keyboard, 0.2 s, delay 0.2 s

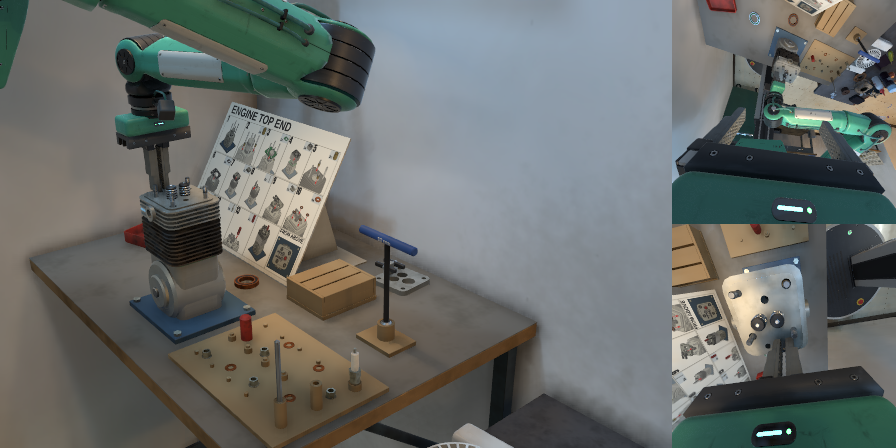R -304 389 1155, 0 100 0, -77 0 -63, 6. L -169 51 1317, -28 83 -48, 79 -9 -61, 110. Base. Camera 610, 0 38 93, 100 1 0

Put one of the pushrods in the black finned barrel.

R> s1 z10
